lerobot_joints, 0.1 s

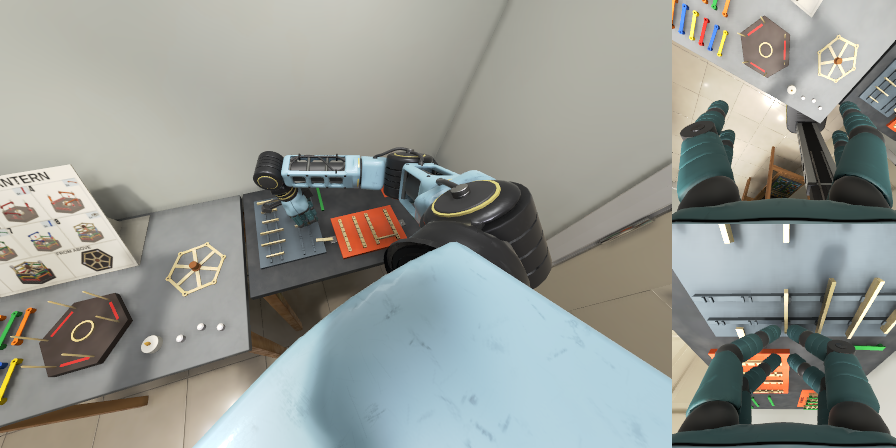R joints 44 44 -58 94 54 -106 72, 439 -286 857, -17 -26 -95, 86 -52 -1, 5, tips 19 -11 131, 19 11 131, -19 11 131, -19 -11 131. L joints 98 40 -70 76 -90 115 -53, 534 250 1180, 0 0 -100, 0 -100 0, 112, tips 19 66 131, 19 -66 131, -19 -66 131, -19 66 131. Torso joints 744. Base. Head -47 57. Camera 103 -51 1431, 38 -40 -84, -73 -69 0
{"right_j1.pos": 43.9, "right_j2.pos": 44.2, "right_j3.pos": -58.0, "right_j4.pos": 94.3, "right_j5.pos": 53.6, "right_j6.pos": -106.4, "right_j7.pos": 71.5, "right_grip.pos": 5, "right_thumb_x.pos": 18.6, "right_thumb_y.pos": -10.7, "right_thumb_z.pos": 131.3, "right_index_x.pos": 18.6, "right_index_y.pos": 10.9, "right_index_z.pos": 131.1, "right_middle_x.pos": -18.6, "right_middle_y.pos": 11.3, "right_middle_z.pos": 130.8, "right_ring_x.pos": -18.6, "right_ring_y.pos": -11.0, "right_ring_z.pos": 131.2, "left_j1.pos": 97.6, "left_j2.pos": 40.1, "left_j3.pos": -70.1, "left_j4.pos": 76.2, "left_j5.pos": -90.2, "left_j6.pos": 115.4, "left_j7.pos": -52.9, "left_grip.pos": 100, "left_thumb_x.pos": 18.6, "left_thumb_y.pos": 66.1, "left_thumb_z.pos": 131.0, "left_index_x.pos": 18.6, "left_index_y.pos": -66.1, "left_index_z.pos": 131.0, "left_middle_x.pos": -18.6, "left_middle_y.pos": -66.1, "left_middle_z.pos": 131.0, "left_ring_x.pos": -18.6, "left_ring_y.pos": 66.1, "left_ring_z.pos": 131.0, "t1.pos": 743.7, "forward.pos": 0.0, "left.pos": 0.0, "turn_left.pos": 0.0, "pan.pos": -46.7, "tilt.pos": 56.5}

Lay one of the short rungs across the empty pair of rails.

{"right_j1.pos": 43.9, "right_j2.pos": 43.8, "right_j3.pos": -58.4, "right_j4.pos": 93.6, "right_j5.pos": 52.7, "right_j6.pos": -105.4, "right_j7.pos": 71.4, "right_grip.pos": 5, "right_thumb_x.pos": 18.6, "right_thumb_y.pos": -10.4, "right_thumb_z.pos": 131.3, "right_index_x.pos": 18.6, "right_index_y.pos": 11.6, "right_index_z.pos": 131.3, "right_middle_x.pos": -18.6, "right_middle_y.pos": 11.3, "right_middle_z.pos": 131.6, "right_ring_x.pos": -18.6, "right_ring_y.pos": -10.8, "right_ring_z.pos": 131.4, "left_j1.pos": 97.6, "left_j2.pos": 40.1, "left_j3.pos": -70.1, "left_j4.pos": 76.1, "left_j5.pos": -90.1, "left_j6.pos": 115.4, "left_j7.pos": -53.0, "left_grip.pos": 100, "left_thumb_x.pos": 18.6, "left_thumb_y.pos": 66.1, "left_thumb_z.pos": 131.0, "left_index_x.pos": 18.6, "left_index_y.pos": -66.1, "left_index_z.pos": 131.0, "left_middle_x.pos": -18.6, "left_middle_y.pos": -66.1, "left_middle_z.pos": 131.0, "left_ring_x.pos": -18.6, "left_ring_y.pos": 66.2, "left_ring_z.pos": 131.0, "t1.pos": 743.7, "forward.pos": 0.0, "left.pos": -0.1, "turn_left.pos": 0.0, "pan.pos": -46.6, "tilt.pos": 56.5}
